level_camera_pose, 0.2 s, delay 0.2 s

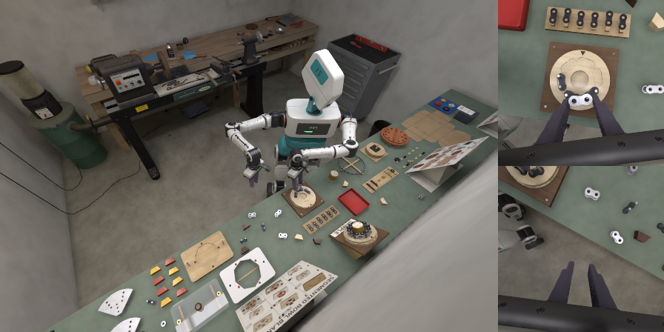R 18 1066 698, 0 100 0, -60 0 -80, 30. L 298 1140 723, 18 97 -16, -67 0 -75, 48. Base. Camera 2095, -1 79 61, 100 1 0
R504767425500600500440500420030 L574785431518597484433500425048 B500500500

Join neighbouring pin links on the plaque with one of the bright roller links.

R504766425 L574786431517597484434499425043
